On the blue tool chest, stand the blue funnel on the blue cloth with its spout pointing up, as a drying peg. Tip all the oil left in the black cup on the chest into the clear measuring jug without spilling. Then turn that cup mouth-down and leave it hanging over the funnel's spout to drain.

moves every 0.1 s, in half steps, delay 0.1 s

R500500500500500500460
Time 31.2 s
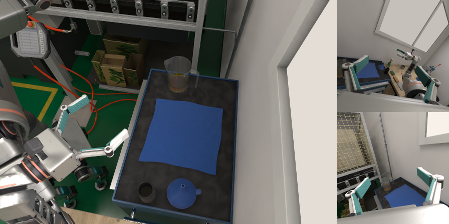C559 R462623323567507574574495433144e413702262 L392602419572507430434475429144e343666513

R506514492498502506460
R516536480492508514460
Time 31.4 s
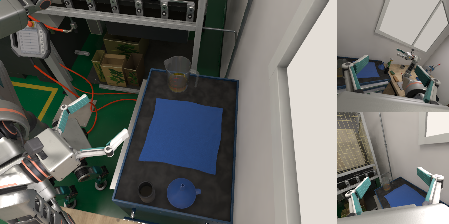C559 R462623322567508574574495433144e413702262 L392602419572507430434475429144e343666513

R529560465485512522500
R537580455481516530460
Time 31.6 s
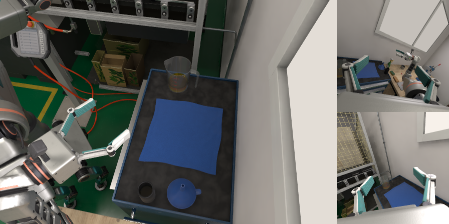C559 R464627321568512572573497431114e412702261 L392602419572507430434475429144e343666513

R541590449479520534465
R545596445479522536500
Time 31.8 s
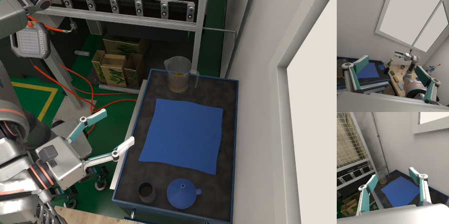C559 R467634316570522568570499428099e410702259 L392602419572507430434475429144e343666513

R547596445477522537500
R551594445477522537500
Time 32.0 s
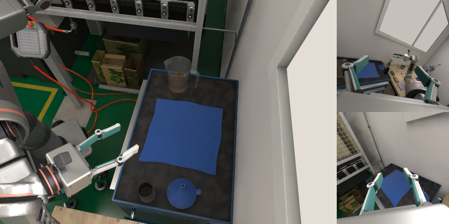C559 R471643312571534561565502424070e406701257 L392602419572507430434475429144e343666513

R553592447477522537500
R557592447477522535500
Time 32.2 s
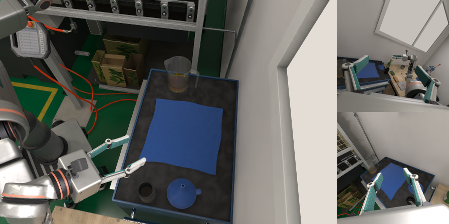C559 R476651307570546554559504420070e403699254 L392602419572507430434475429144e343666513

R561590449477522535500
R567588454477520537500
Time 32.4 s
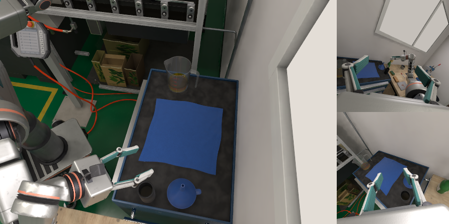C559 R481659302568557546554505416070e402696252 L392602419572507430434475429144e343666513

R569586462477520537500
R571590472477522535500
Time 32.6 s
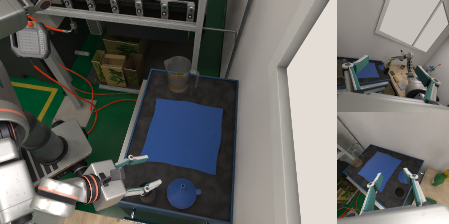C559 R487667298563568538548505412070e401692250 L392602419572507431434475429144e343666513

R564592484477522533500
R558592491479520532500
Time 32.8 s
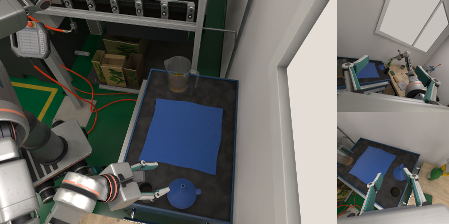C559 R493675295557577529542504409070e403686249 L392602419572507431434475429144e343666513

R550582499483516526500
R540570503488512518500
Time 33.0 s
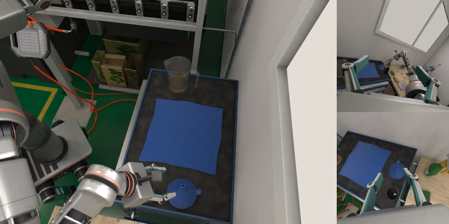C559 R499683295550584521536502407070e406681249 L392602419572507431434475429144e343666513

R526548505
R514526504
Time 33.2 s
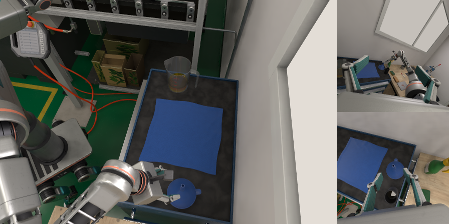C559 R502690295546587516533500406070e409677249 L392602419572507431434475429144e343666513

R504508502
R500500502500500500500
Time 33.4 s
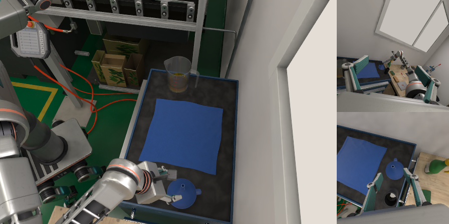C559 R503692295546588516532500405070e410677250 L392602419572507431434475429144e343666513

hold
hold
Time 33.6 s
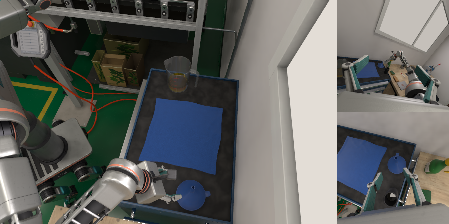C559 R503692295546588516532500405070e410677250 L392602419572507431434475429144e343666513

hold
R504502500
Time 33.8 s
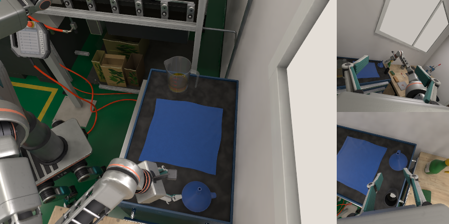C559 R503692295545588515532500405070e410677250 L392602419572507431434475429144e343666513

R518508498
R534516497
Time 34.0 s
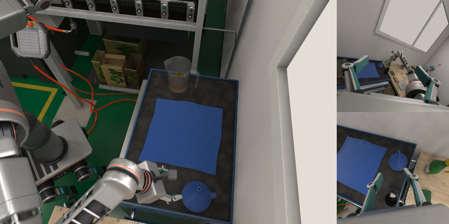C559 R503692295545588516532500405070e410677250 L392602419572507431434475429144e343666513

R550530497500500498500
R558540497
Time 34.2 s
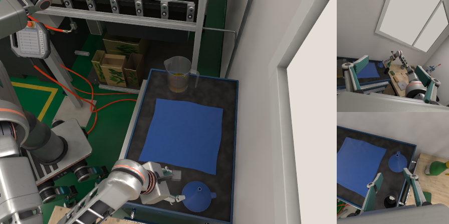C559 R508694295545588515532500405070e411675251 L392602419572507431434475429144e343666513

R558550499502502496500
R556552501
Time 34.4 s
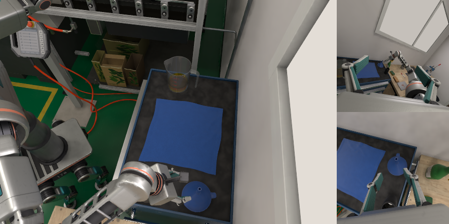C559 R512697295546588515532500405070e412674251 L392602419572507431434475429144e343666513

R548552505
R538548505
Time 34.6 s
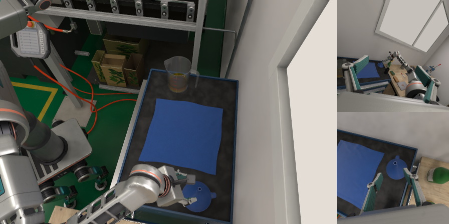C559 R517702295546587516532500405070e414673252 L392602419572507431434475429144e343666513

R528540507
R518530504
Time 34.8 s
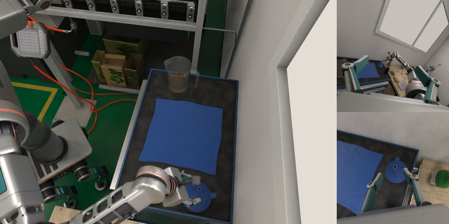C559 R520706296546587516532500405070e415671252 L392602419572507431434475429144e343666513

R510516504
R504508500
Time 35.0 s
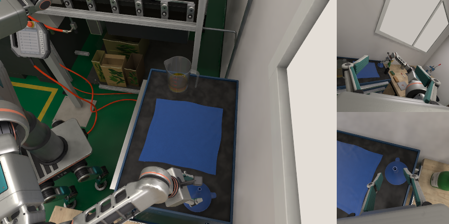C559 R522709296547587516532500405070e416670253 L392602419572507431434475429144e343666513

hold
R500502500
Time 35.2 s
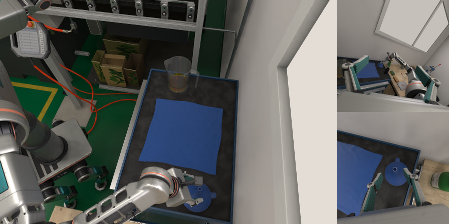C559 R522709296547587516532500405070e416670253 L392602419572507431434475429144e343666513

hold
R502500500
R512498496
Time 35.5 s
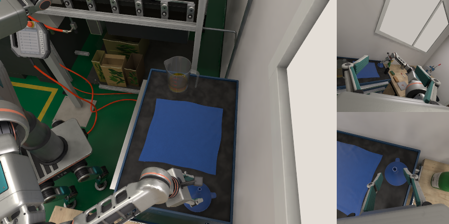C559 R522710296547587516532500405070e416670253 L392602419572507431434475429144e343666513

R522496495
R526498493
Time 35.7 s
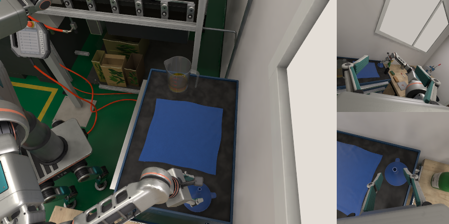C559 R523710296547587516532500405070e416670253 L392602419572507431434475429144e343666513

R524502497
hold
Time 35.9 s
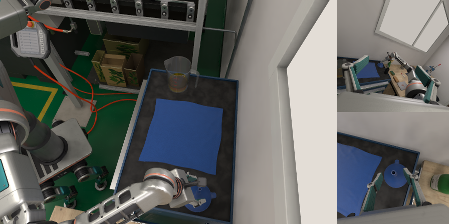C559 R525709295547587516532500405070e417667254 L392602419572507431434475429144e343666513

hold
hold
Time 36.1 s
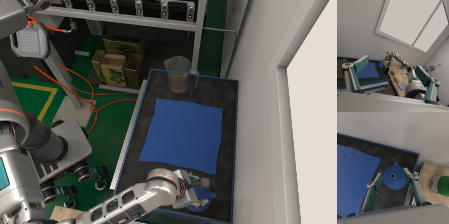C559 R527710295547587516532500405070e418665254 L392602419572507431434475429144e343666513

R500500498
hold
R500500500500500500460
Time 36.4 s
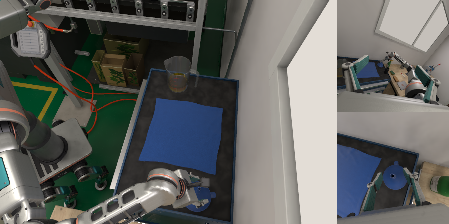C559 R527710295547587516532500405070e418665254 L392602419572507430434475429144e343666513

R500500500500500500460
R500500500500500500460
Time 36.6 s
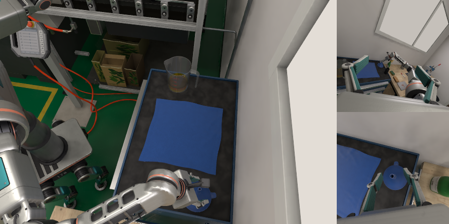C559 R527710295547587516532500405070e418665254 L392602419572507430434475429144e343666513

R500500500500500500460
R500500500500500500468
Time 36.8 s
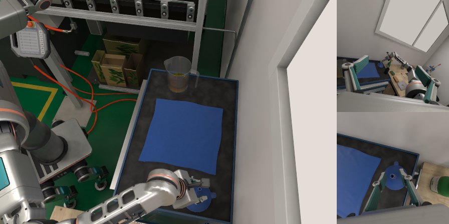C559 R527710295547587516532500405033e418665254 L392602419572507430434475429144e343666513

hold
hold
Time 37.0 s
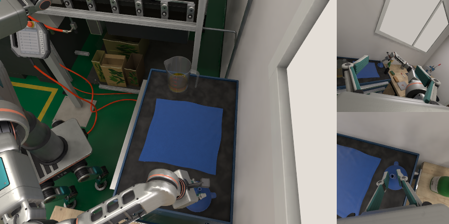C559 R527710295547587516532500405018e418665254 L392602419572507430434475429144e343666513

hold
R500496500
R500480502500500500494
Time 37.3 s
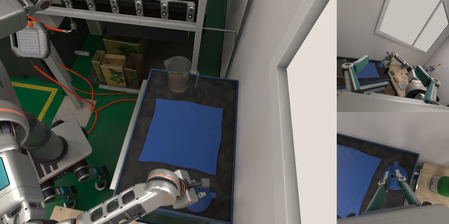C559 R527710295547587516532500405017e418665254 L392602419572507430434475429144e343666513

R500456506
R498432516
